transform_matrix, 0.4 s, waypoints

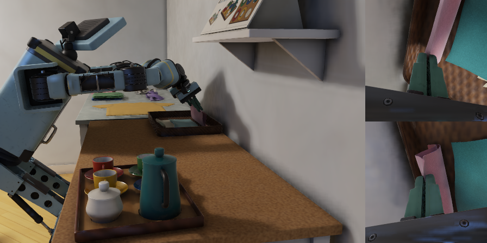R 738 -49 99, 57 0 -82, -82 -1 -57, 2. L 736 143 98, 57 -1 -82, -82 0 -57, 2. Base. Camera 335 -1682 378, 19 96 -20, 98 -19 0
right matrix: 0.006 -0.824 0.567 0.738 -1.000 -0.007 0.001 -0.049 0.003 -0.567 -0.824 0.099; gripper: 0.002
left matrix: -0.003 -0.823 0.567 0.736 -1.000 -0.001 -0.007 0.143 0.006 -0.567 -0.823 0.098; gripper: 0.002
base: 0.000 0.000 0.000

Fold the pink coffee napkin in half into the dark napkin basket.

right matrix: -0.003 -0.835 0.551 0.714 -1.000 0.000 -0.005 -0.049 0.005 -0.551 -0.835 0.078; gripper: 0.001
left matrix: -0.003 -0.834 0.552 0.713 -1.000 0.003 -0.001 0.144 -0.001 -0.552 -0.834 0.079; gripper: 0.001
